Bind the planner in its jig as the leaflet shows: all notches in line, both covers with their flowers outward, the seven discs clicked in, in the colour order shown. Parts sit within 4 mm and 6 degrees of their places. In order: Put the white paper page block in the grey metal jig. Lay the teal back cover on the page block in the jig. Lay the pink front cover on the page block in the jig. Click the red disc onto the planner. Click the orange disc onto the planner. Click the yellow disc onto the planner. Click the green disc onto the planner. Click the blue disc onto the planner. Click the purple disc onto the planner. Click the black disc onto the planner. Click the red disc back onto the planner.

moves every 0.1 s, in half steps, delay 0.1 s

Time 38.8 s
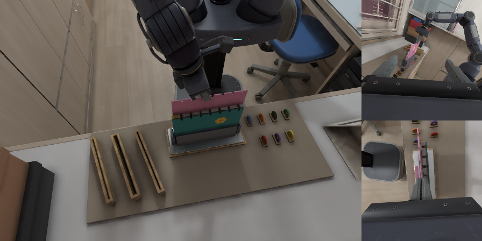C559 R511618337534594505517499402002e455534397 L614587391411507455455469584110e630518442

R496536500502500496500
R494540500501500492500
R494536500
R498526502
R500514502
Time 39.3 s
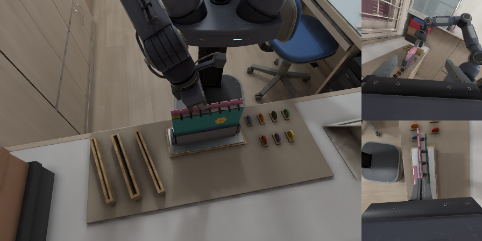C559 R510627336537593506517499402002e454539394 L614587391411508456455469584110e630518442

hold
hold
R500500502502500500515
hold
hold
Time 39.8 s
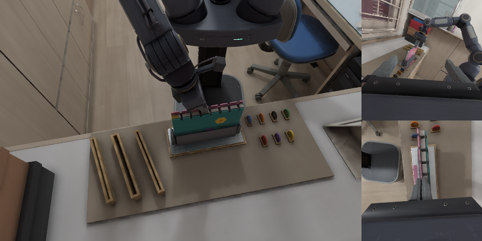C559 R510629336537593506517500402002e454540394 L614587391411507455455469584110e630518442

hold
hold
hold
hold
hold
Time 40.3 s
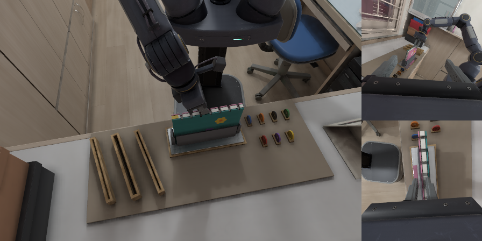C559 R510629336537593507517500401017e454540393 L614587391411507455455469584110e630518442

R500478502500512500500
R500454500500526500500
R500438500498534500500
R504440500500538500500
R520454497500540500500
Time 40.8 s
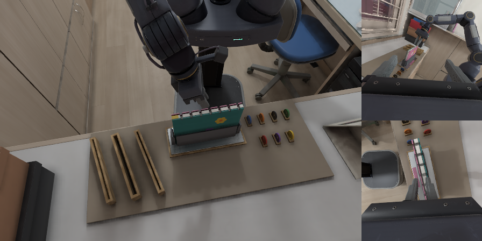C559 R511620336537593499498500400017e454534398 L614587391411507456456469584110e630518442

R536478496500540500500
R550500497500540500500
R558514496500538500500
R562520496500538500500
R564522494500540500500
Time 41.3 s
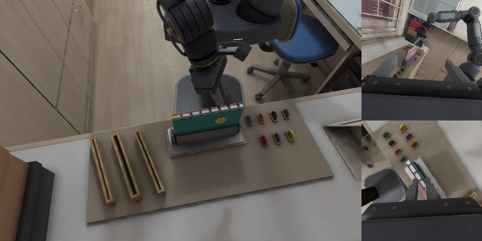C559 R523618334534593486462500408017e463527401 L614587391411507455455469584110e630518442

R564522494500540500500
R564524496500538500500
R564524496498540500500
R562522496498540500500
R560522496500540500500
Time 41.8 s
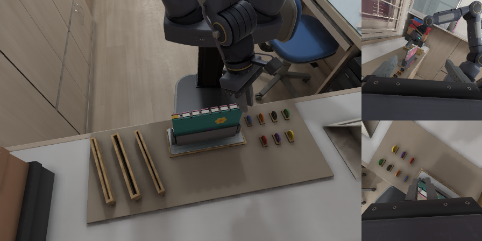C559 R540625332527593474431500428017e482526399 L615587391411507455455469584110e630518442

R560524494500540500500
R554526494500540500500
R548526495500540500500
R540528497500538500500
R536532498500538500500
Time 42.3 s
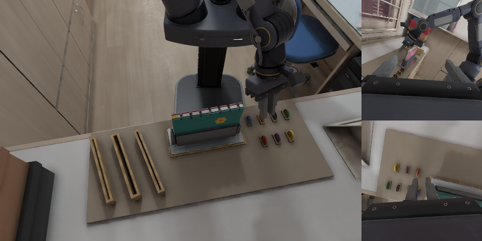C559 R555632330515593467409500458017e506529400 L615587391411507455455469584110e630518442

R528536496498538500500
R524546496498534500500
R518570493500520500500
R509590491
R495582492
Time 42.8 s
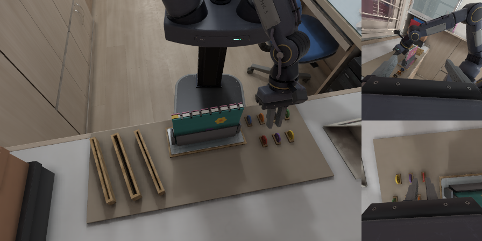C559 R562647328505593465401500484017e525539400 L615587391411507455455469584110e630518442

R488556499
R490528501
hold
hold
hold
R498514502
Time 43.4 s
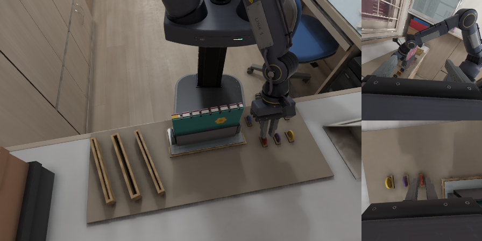C559 R561657328506593464401500483017e528547396 L615587391411507455455469584110e630518442

R498530504
R498536504
R498528502
R498516502
hold
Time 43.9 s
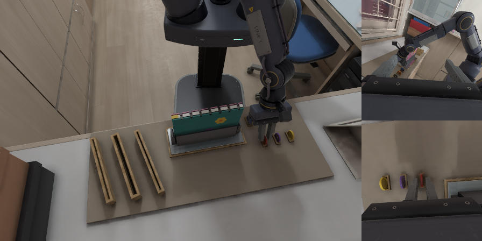C559 R561664328506593465401500483017e529552395 L615587391411507455455469584110e630518442

hold
R498498502500500500483
hold
hold
hold
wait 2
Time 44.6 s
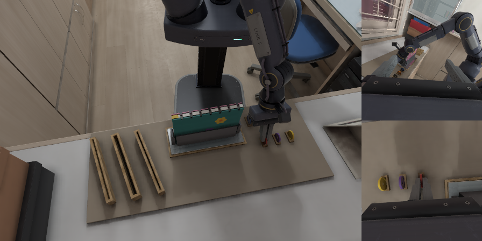C559 R561665328506593465401500483004e530552394 L615587391411507455455469584110e630518442

R498494502
R498468502
R498440502
R498430502
R498440502
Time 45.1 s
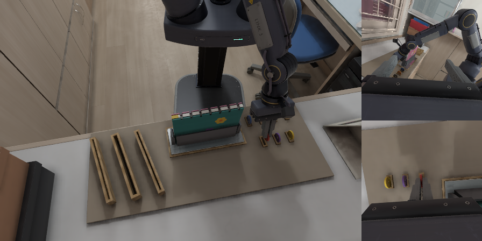C559 R561656328506593464401500483004e528548396 L614587391411507456456469584110e630518442

R500464502
hold
R498498500
hold
hold
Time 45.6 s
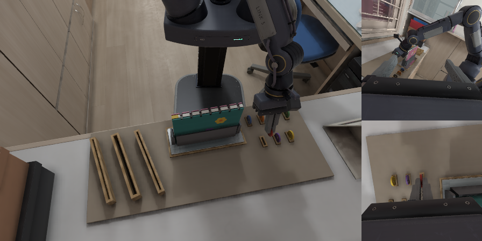C559 R561650328506593465401500483004e526543398 L615587391411507456456469584110e630518442

hold
R484472501
R468446500
R454428503502500500500
R447424512
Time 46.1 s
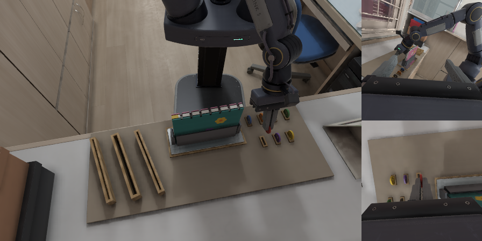C559 R557643328506593465401500483004e522539399 L615587391411507456456469584110e630518442

R441424520504500500500
R438432528
R436440536502500502500
R439452540502500502500
R452474533
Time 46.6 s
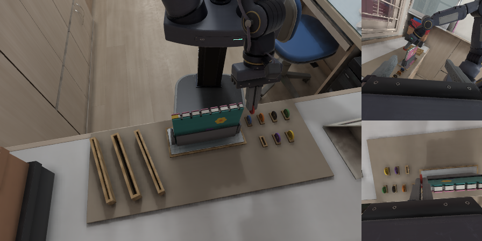C559 R541625335506594467401500483004e507523407 L614587391411507456456469584110e630518442

R465496522502502500500
R483506511
hold
hold
R498498502
hold
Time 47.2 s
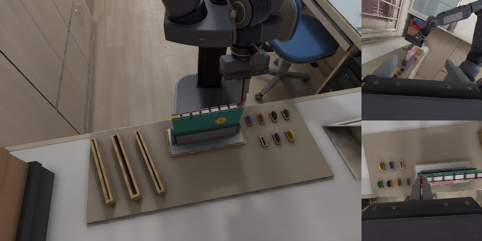C559 R535624338505594468401500484004e502519411 L615587391411507456456469584110e630518442

R496504504
R496512504
R496518502
R498518500
R498516502
R498514502
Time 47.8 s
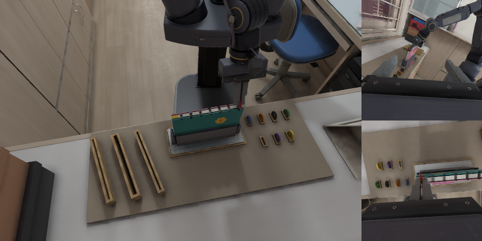C559 R535627339505595468401500484004e503520410 L615587391411507455455469584110e630518442

R498510504
R498508502
R498500502
R498492502
R498490502
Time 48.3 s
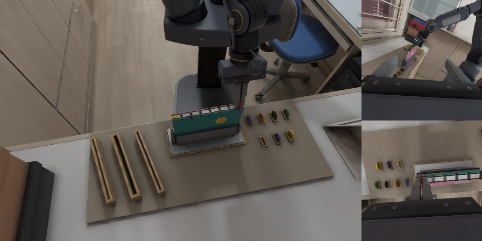C559 R535628339505594468401500484004e503520409 L615587391411507455455469584110e630518442

hold
hold
hold
hold
R500502502
R500506502
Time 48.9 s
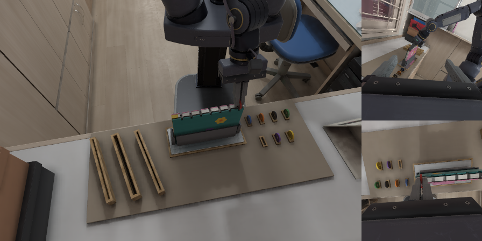C559 R535627339505595468401500484004e503520410 L614587391411507455455469584110e630518442

R498506502
hold
hold
R498502502500498500514
R498502502500498500512
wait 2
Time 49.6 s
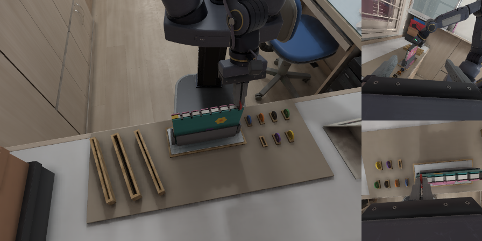C559 R535628339505594468401500483004e503520409 L614587391411507455455469584110e630518442

hold
hold
R504482504
R515454507
R539454515498500500500
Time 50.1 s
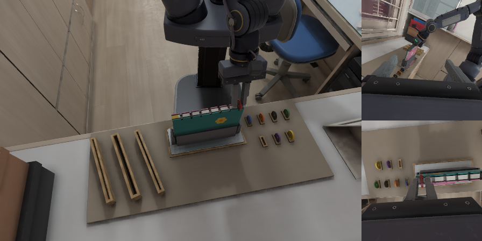C559 R535627339505595468401500483016e503520410 L614587391411507455455469584110e630518442

R572486529
R589524538498500500500
R591546538496500498500
R576564533
R558582528 L496498502
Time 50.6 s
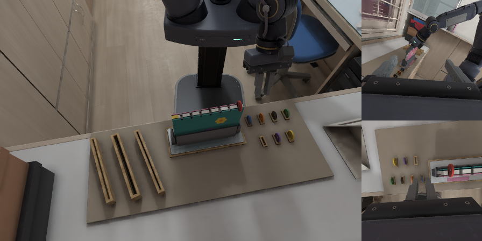C559 R554627346505594466401499483016e515521415 L615587391411507455455469584110e630518442

R540594521
R521602513
R504588506
R496568504
R494538502
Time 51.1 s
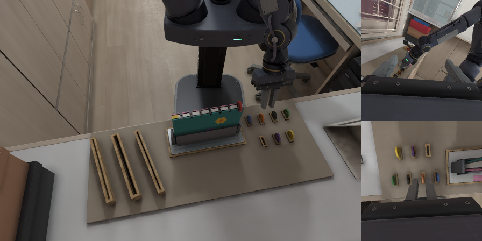C559 R564652350505594466401499483016e532535411 L614587391411507455455469584110e630518442

R496516500
hold
hold
R498498502
R498508502
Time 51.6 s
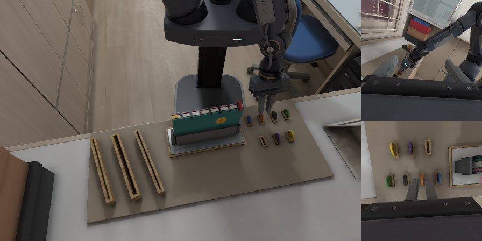C559 R563657350506594465401500483016e534539409 L614587391411507455455469584110e630518442

R498522502
R498532500
R498532500
R498522500
R498508502
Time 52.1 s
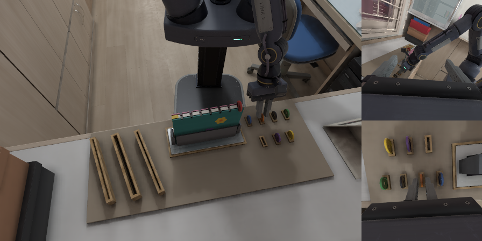C559 R563664350506594466401500483016e536543408 L614587391411507455455469584110e630518442

hold
hold
R498498502500500500484
hold
hold
hold
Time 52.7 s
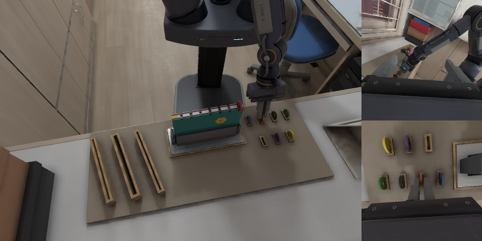C559 R563664350506594466401500483005e537544407 L614587391411507455455469584110e630518442

hold
hold
R498482500
R498452500
R500434500
R500434502
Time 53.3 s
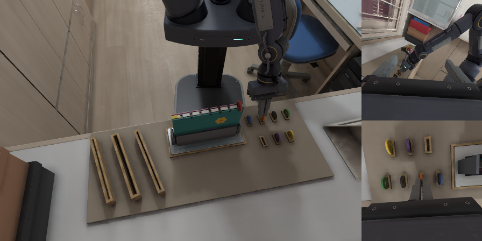C559 R563660350506594465401500483004e535541408 L614587391411507456456469584110e630518442

R498450502
R498476502
hold
hold
hold
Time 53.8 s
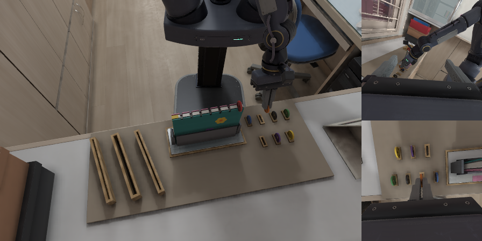C559 R563650350506594466401500483004e531534411 L614587391411507456456469584110e630518442

R488468499
R478434498
R466410496
R455408493502500502500
R445408484
